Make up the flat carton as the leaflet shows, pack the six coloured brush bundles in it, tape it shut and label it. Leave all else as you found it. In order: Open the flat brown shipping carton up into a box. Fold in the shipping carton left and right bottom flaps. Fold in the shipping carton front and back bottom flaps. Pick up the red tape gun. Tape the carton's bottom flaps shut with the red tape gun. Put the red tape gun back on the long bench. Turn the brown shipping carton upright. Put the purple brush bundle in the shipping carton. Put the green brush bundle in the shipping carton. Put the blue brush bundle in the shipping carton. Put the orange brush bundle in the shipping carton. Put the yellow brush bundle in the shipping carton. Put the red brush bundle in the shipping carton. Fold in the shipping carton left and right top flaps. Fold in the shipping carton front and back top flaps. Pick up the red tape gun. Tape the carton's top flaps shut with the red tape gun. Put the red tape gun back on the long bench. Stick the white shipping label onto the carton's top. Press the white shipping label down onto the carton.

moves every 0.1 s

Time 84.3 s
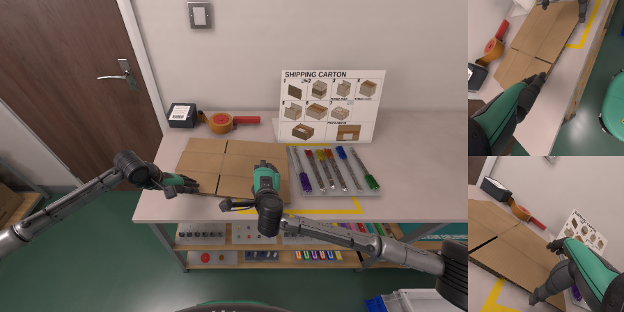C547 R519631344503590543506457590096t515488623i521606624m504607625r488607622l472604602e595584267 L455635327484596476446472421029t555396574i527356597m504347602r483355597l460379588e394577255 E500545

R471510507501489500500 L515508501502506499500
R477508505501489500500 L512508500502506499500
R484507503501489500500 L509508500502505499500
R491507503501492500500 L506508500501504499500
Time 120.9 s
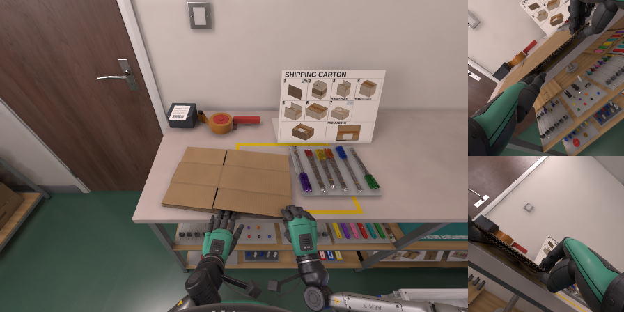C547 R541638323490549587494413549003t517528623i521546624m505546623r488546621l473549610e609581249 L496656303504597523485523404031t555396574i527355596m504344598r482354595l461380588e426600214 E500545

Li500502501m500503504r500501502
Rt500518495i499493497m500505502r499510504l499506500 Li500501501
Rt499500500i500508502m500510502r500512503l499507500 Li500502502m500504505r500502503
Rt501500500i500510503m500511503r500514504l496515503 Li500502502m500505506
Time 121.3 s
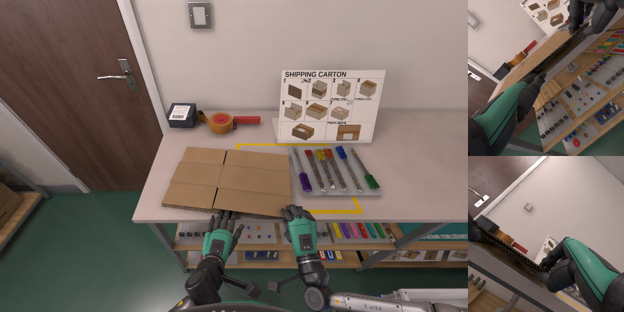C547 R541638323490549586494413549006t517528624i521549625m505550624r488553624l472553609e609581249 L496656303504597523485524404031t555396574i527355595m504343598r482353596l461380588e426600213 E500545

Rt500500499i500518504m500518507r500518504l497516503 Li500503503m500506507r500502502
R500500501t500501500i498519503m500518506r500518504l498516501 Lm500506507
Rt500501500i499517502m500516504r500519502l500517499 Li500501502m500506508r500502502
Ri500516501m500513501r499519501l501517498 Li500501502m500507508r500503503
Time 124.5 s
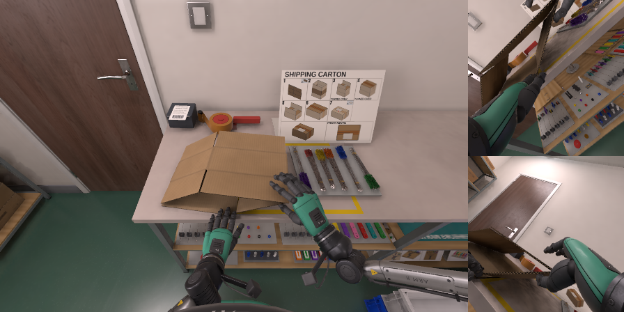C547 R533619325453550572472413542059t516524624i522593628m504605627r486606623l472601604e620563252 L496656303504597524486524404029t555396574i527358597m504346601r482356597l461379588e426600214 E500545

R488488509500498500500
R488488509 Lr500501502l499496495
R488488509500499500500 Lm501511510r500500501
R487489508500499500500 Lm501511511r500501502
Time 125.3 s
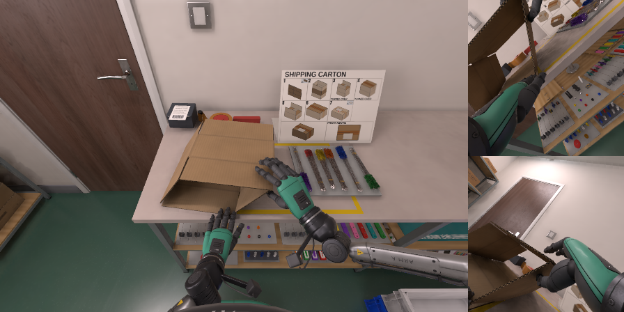C547 R523611331451550571471414541059t516525624i522593628m504605627r486606623l472602604e618564256 L496656304504597524486524404029t555396574i526357598m504346601r482355598l461379588e426600214 E500545

R489496504 Lm500512512
Li502499500
Lr500502502
hold
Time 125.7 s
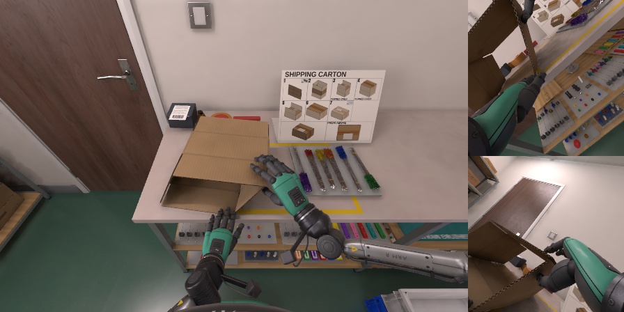C547 R520609332451550571471414541058t516526624i522593628m504605627r486606623l472602604e617565257 L496656303504597524486524404029t555396574i526357598m504346601r482356597l461379588e426600214 E500545

R499500501 Li502499499m501513513
R493497502500499500500
R487494503500497500500 Lr500502503
R483493504500497500500 Li502498498m500513514
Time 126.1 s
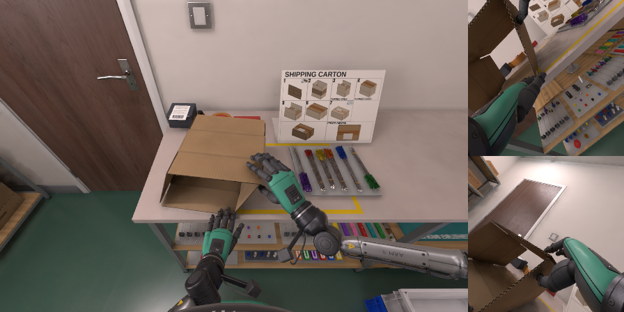C547 R517608332449550570470414540058t516526624i522593628m504605627r486606623l472602604e617565258 L496656303504597524486524404029t555396574i526357598m505346601r483356598l461379588e426600214 E500545

R482494504500497500500e494502510
R482494504500496500500 Lm500514514r500500501
R483496504500495500500 Li502499499m500512512
R483497504500496500500 Li503498498m500513513
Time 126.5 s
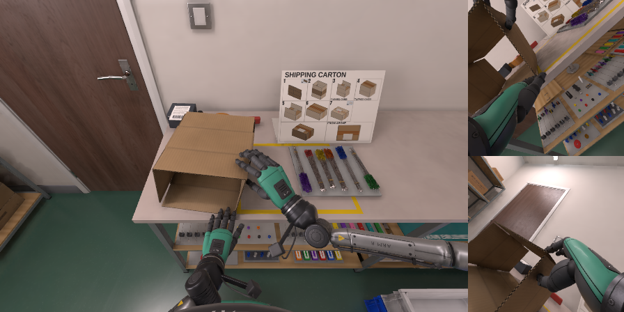C547 R509606334445550567468414538059t515525624i522593628m504605627r486606623l472602603e614567262 L496656303504597524486525404029t555396574i526357598m505346601r482355598l461379588e426600213 E500545

R482497504500497501500 Li503499498m500512512r500503503
R481498504500497501500 Li503498497r500504504
R482499504500497500500 Li502499497r500503503
R488500502 Li502498496r499500500
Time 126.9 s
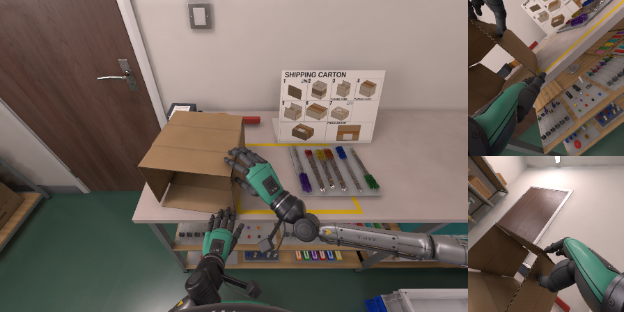C547 R502605335442550565466413537059t515525624i522593628m504605627r486606623l472603603e610570265 L496656304504597524486525404029t555396574i527358599m505346602r483356599l461379588e426600213 E500545

Li502497495r500499499
L500507497495500501500i502497495r500499498
R500500501 Li502497495r500499498
Li502497494
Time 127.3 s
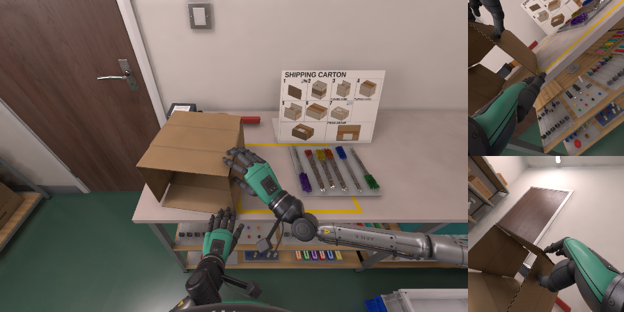C547 R502605335442550565466413537058t515526624i522593628m504605627r486606623l472603603e610570265 L496656303503597524486524404029t555396574i527357598m505345601r482355597l461379588e426600213 E500545

R498500501 Li502497493m499513512r500500501
R493501501 Li502496492
R486502502 Li502496492m499514513r500501501l500501500
R483503503 Li502495491m500516515r500501500
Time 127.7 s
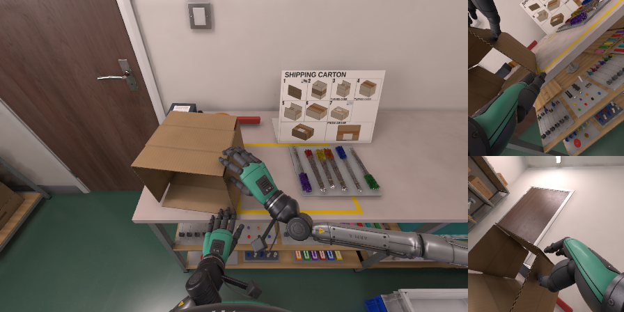C547 R498605335442550565466413537058t515526624i522593628m504605627r486606623l472603603e608571266 L496656303503597524486524404030t555396574i528357595m504345599r482354597l461380589e426600213 E500545

R483504503 Li501496494r500501501
R484506503 L499505499i501492489r500501501l499496495
R484506503 Li500495495m500517515r500500499
R485507503e487507508 Li499495495r501501501
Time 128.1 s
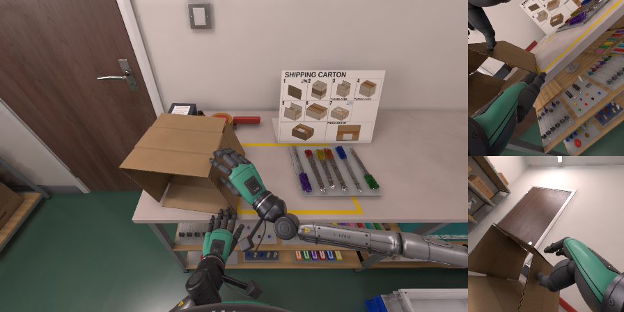C547 R491608336442550565466413537057t515527624i522594628m504605627r486606623l472603603e603575269 L495656303503597524485524404029t555396574i530357595m504345600r482355598l461380589e426600213 E500545

R486507503 Lr501500499
R491505502 Li497495495m501517516r501501500
R496502501 Li497495496r501500498
Lm501517516r501500498
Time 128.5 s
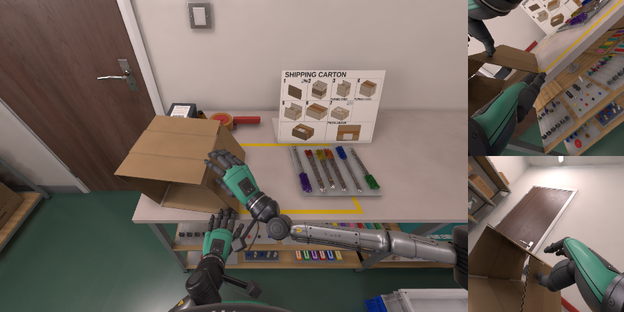C547 R489609336443550565466413537056t516528624i522594628m504605627r486606623l472603603e600577271 L495656303503597524485524404030t555396574i526354593m504347601r483356599l461379588e426600213 E500545

Lm500517516r500499497
R501499501 Li501499498r500498495
R506496500 Li501500500r499497494
R513492498 Lm500516515r499496493
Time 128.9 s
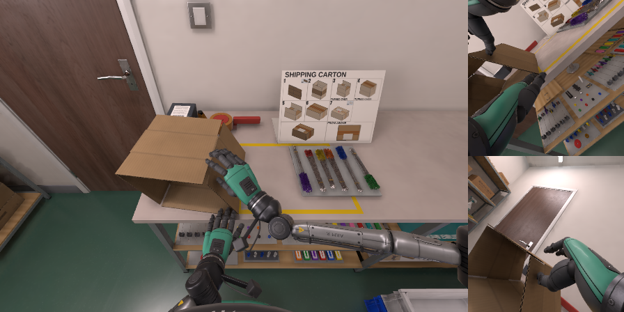C547 R490608336442550565466413537056t516528624i522594628m504605627r486606623l472603603e601577270 L496656303503597524486524404031t555396574i525354593m505347602r482354595l461379588e426600213 E500545

R518492498 Li502499499r499500500
R518494498 Li502500501r500502504
R518496498 Li502501502r500502504
R519496498 Li501502503r500502503
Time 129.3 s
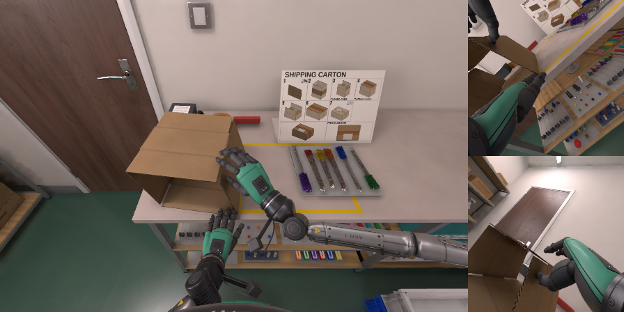C547 R498606335443550565466413537056t516528624i522594628m504605627r486606623l472603603e607573267 L496656303503597524486524404031t555396574i527354594m504347602r482354596l461379588e426600213 E500545

R519496498 Li501501502
R518497499
R512498500
Li500500499
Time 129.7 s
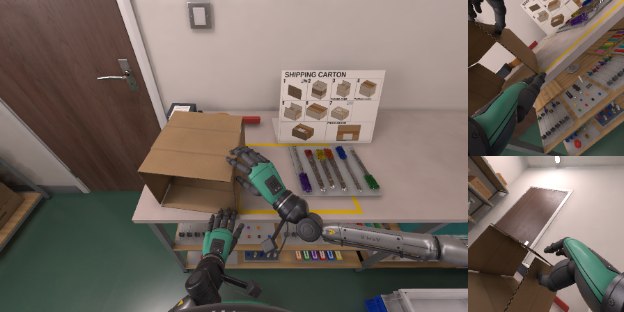C547 R504604334442550565466413537056t517528624i522594628m504605627r486606623l472603603e611569264 L496656304503597524486524404029t555396574i527356596m504347602r482355598l460379588e426600214 E500545

hold
hold
Li500499499
R500501501
R506501500
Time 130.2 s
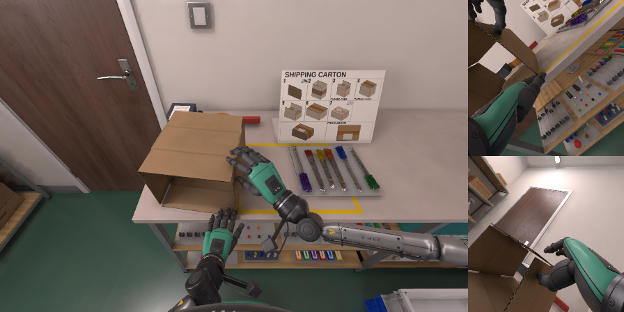C547 R504604335442550565466413537056t517528624i522594628m504605627r486606623l472603603e612569264 L496656304503597524486524404029t555396574i527356597m504347602r482355598l460379588e426600213 E500545

R512502499499501500500 Li500499498
R517502498499502500500 Li500498497
R517502497500502500500 Lm500515514
R516502497500502500500 Li500499499
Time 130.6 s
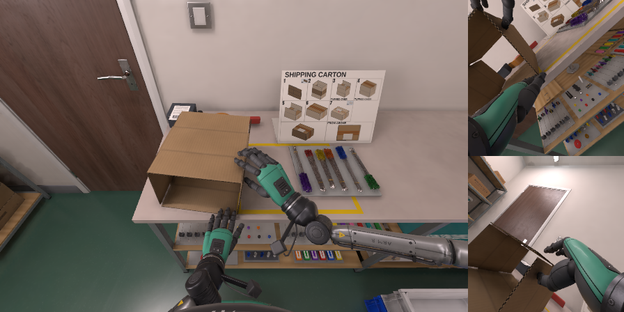C547 R510605334444550566467414538056t517528624i522594628m504605627r486606623l472603603e615566261 L496656303503597524485524404029t555396574i527357597m504347602r482355598l460379588e426600213 E500545

R514502498 Li500498498
R509502499500501500500 Li500498497
R503501500
Lm501515514
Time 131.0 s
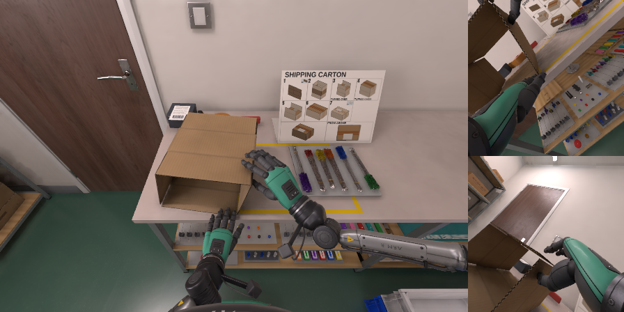C547 R514606333445550566468414539056t517528624i522594628m504605627r486606623l472603603e617565259 L496656303503597524485524404029t555396574i527356597m504347602r482355598l460379588e426600213 E500545

hold
R500500501500500501500 Li500500499l500501500
R500501501500502505500
R500502501500505510500e494508504
R499502501500506512500 Ll499496495
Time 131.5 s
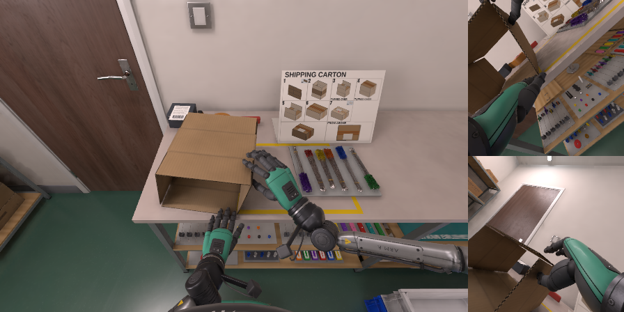C547 R514606333444546568475412540056t517528624i522594628m504605627r486606623l472603603e615566260 L496656304503597524486524404029t555396574i527357598m504347602r482355598l461382591e426600213 E500545

R498502502500506513500 Li500499498
R498502502499507513500 Li500499497
R499503503499507512500 Lm501515513
R499503504500506512500 Li500498497
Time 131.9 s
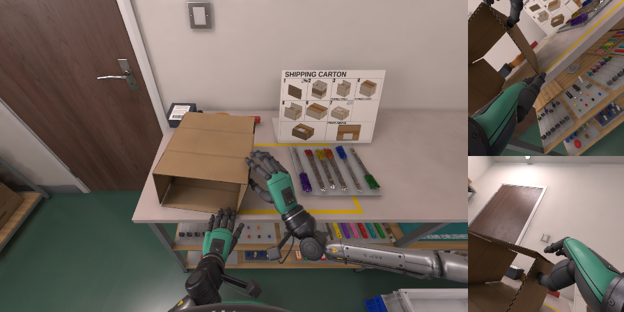C547 R514606334442537573495409542056t517528624i522594628m504605627r486606623l472603603e611572260 L496656303503597524486524404028t555396574i527357598m504347602r482355598l461380588e426600213 E500545

R498503505500506513500 Li501498496
R498504504500507513500 Li501498495
R498504505500507512500 Li501497494
R497505505499506512500 Li500497494
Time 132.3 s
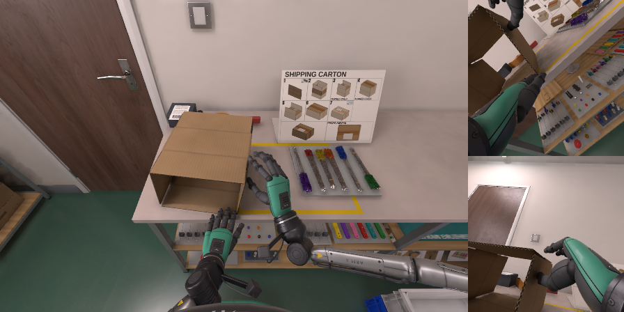C547 R513607336444526578516410541056t517528624i522594628m504605627r486606623l472603603e606579261 L496656303503597524486524404029t555396574i527356595m505347602r482355598l460380588e426600213 E500545

R497504506498505510500 Li500500501
R496504509494502505500 Li500501503m500515514
R494505512491499499500 Li500502504
R493508515489497496500 Li500502502
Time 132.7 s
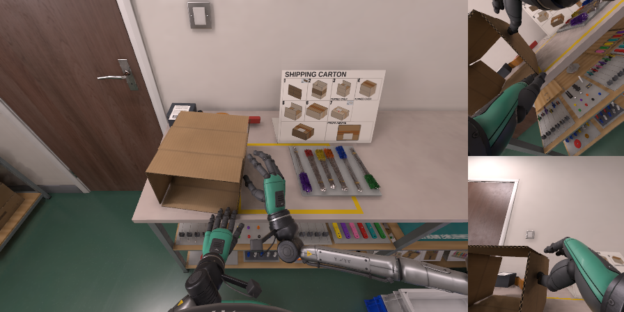C547 R512609339444527578524415547056t517528624i522594628m504605627r486606623l472603603e602581262 L496656303503597524486524404030t555396574i527355595m504347602r482355598l460379588e426600213 E500545

R493510517489496495500
R493510518489496495500 Li500501501
R493509517490497494500
R493508516491498493500 Li500501501
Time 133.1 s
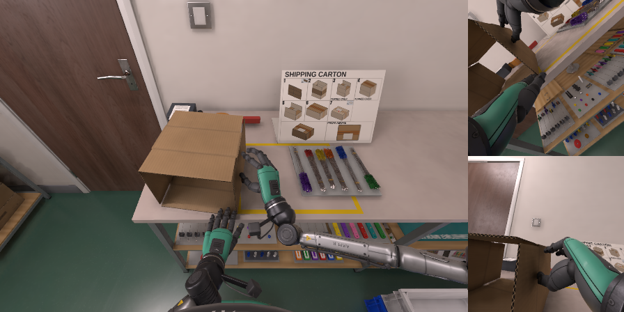C547 R509614346443543570515422560056t517529623i522594628m504605627r486606623l472603603e602580264 L496656303503597524486524404029t555396574i526356596m504347602r482355598l460379588e426600213 E500545

R494508515491499493500e497495511
R494508516492499492500
R495508515493499493500 Li501501501
R497505509495499495500i500503499 Li501501502
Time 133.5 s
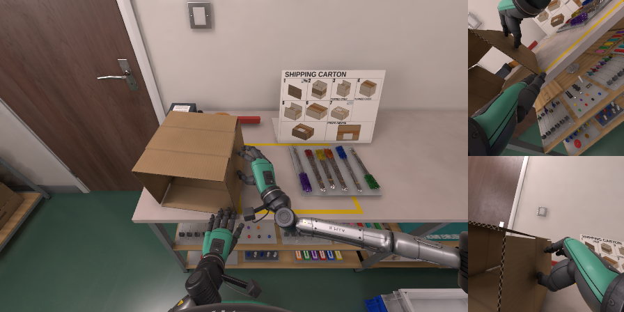C547 R506618352447556563506428569056t516528624i522594628m504605627r486606623l472603603e601578269 L496656303503597524486524404029t555396574i526357597m504347602r482355598l460379588e426600213 E500545

R499502504
Li501500501
hold
Rt499482502i499501499m500488499r501489499l500491504 Li501501501
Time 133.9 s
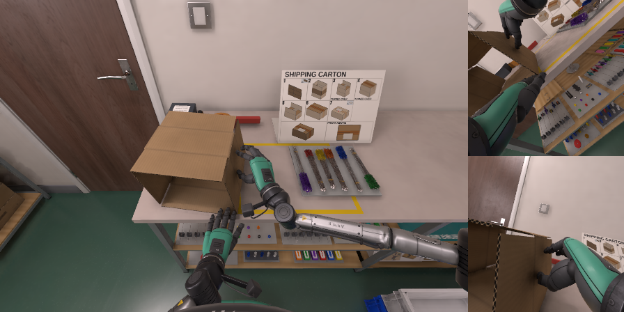C547 R506618352448558562505429571055t517528623i522592628m504605627r486606623l472603603e600577269 L496656303503597524486524404029t555396574i527357597m504347602r482355598l460379588e426600213 E500545

R500502503500500499500t498461499i499506497m500491498r502494499l500494503 Li500503503
R499504506499500497500t499457497i499507497
R499505508499500496500t500465494r501499499 Li500501500m500514514
R498504508500500495500t502483495i500501499r500498499 Li501499499
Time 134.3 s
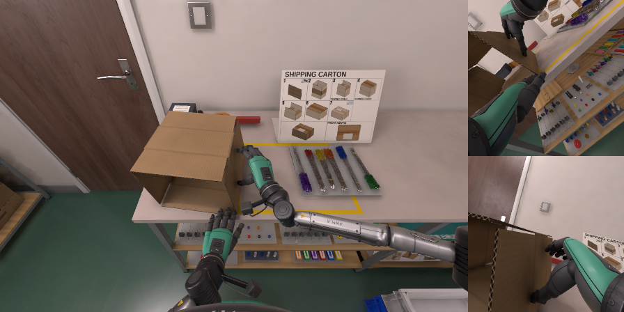C547 R506620354450561561502430571095t514487622i521598625m504596625r488599622l473594607e600577270 L496656303503597524486524404028t555396574i527357598m504347602r482355598l460379588e426600213 E500545

R498505508500501495500t502496499 Li501499498
R498505508499501496500t501517505i500495501m500498500
R499505508499500496500t500531507i500490502m500495500
R499504509499500496500t501540505i500485502m500492500
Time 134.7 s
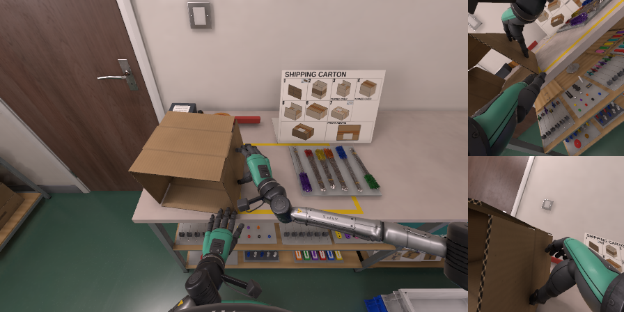C547 R506622357454564561498430572087t515492624i521593626m504594625r488597622l472595607e598578272 L496656303503597524486524404029t555396574i527357596m504346602r482355598l460379588e426600213 E500545

R499504509500500496500t501530502i500490501r500494500l500498501 Li500501501
R498503510500500496500t500517500m500498500r500501500l500502499 L500506497
Rt500501499i500502499m500502500r500501500 Lm501515514r501500500
R499501501t500492499i500505499m500504500 Li500501501
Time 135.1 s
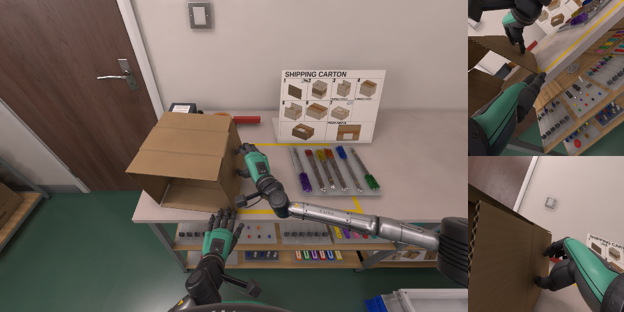C547 R506623360457567561494431572052t515519626i520584627m505589625r488596622l473594607e596577274 L496656303503597524486524404029t555396574i527357597m504346602r482355597l460379588e426600213 E500545

R500501500t500489499i500507499m500504500
Rt500488500i500506500m500503500 Li500501502m501514513
Rt501489500i500505500m500503500 Lm502514514
Rt501492500i500504500 Lm502515514
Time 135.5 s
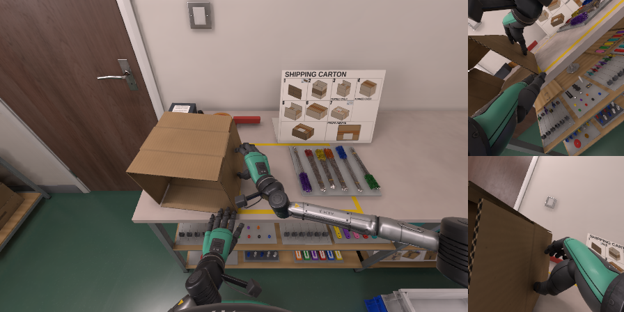C547 R506623360457567561494431572070t514507625i520591626m504594625r487596622l473594607e596577274 L496656303503597524486524404029t555396574i527357597m504346601r483355597l460379588e426600213 E500545

R499500500500500498500t501493499 Li501499500l500501500
R498500500500500496500i501502499 Lm502514513
R498500500499500496500t501496499 Lm502515513
R498500500499500497500t500496500i501503499m500501500 Lm502515514l499496495
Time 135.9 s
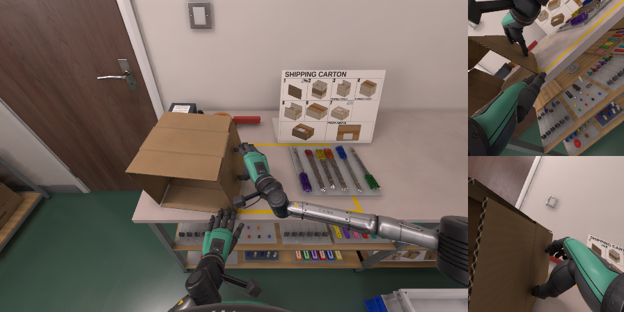C547 R505624360460569560492432573079t515501625i520594625m504595625r487596622l473595607e596577274 L496656303503597524486524404030t555396574i527356597m504346601r483355597l461382591e426600213 E500545

R499499501500500497500t500497500 L499505497i500501501
Ri501503500 L499503497r499500500
L499501497
R500500500 L498499497i500500499m501515514
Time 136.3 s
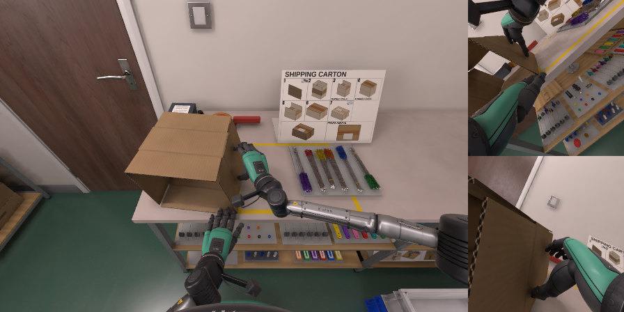C547 R505623360462570560490432572083t515498625i521597625m504596625r487596622l473595607e596577275 L495655303503597523486523404028t555396574i527357598m505347603r482355597l460380588e426600213 E500545

L497498497
L497498498m500512511
Ri500499500 L496499498i500499500
L495499497i500499499
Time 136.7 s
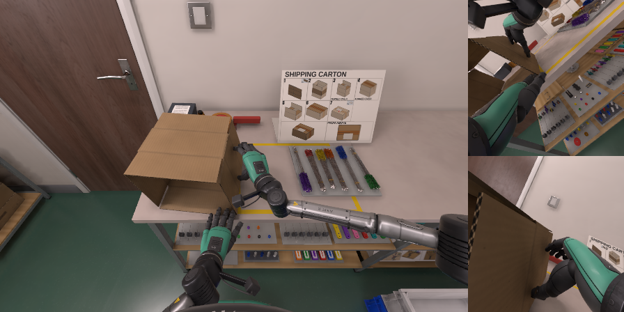C547 R505623360462570560490432572084t515498625i521598625m504596625r487596622l473595607e596577275 L494653303503597522485522404026t555396574i527357597m506352608r482355597l460380588e425599213 E500545

L495499497m498506506
Ri500499500 L495500497i500499498m498505504
L495501497i500499498m498503502
L497501498m498502501
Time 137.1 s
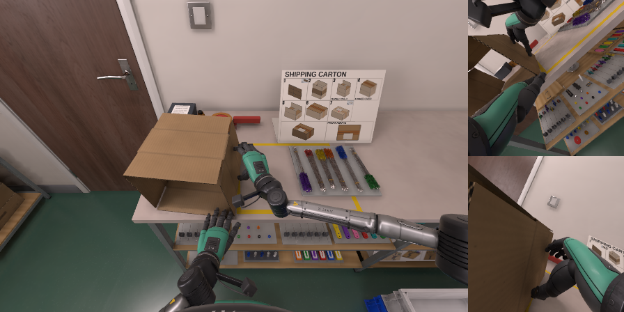C547 R505623360462570560490432572083t515498625i521596625m504596625r487596622l473595607e596577275 L493653302503598521485522403025t555396574i526358599m505354609r482355597l460379588e423599213 E500545

hold
Lm498502502
Lm498501501
L500499500m498500500
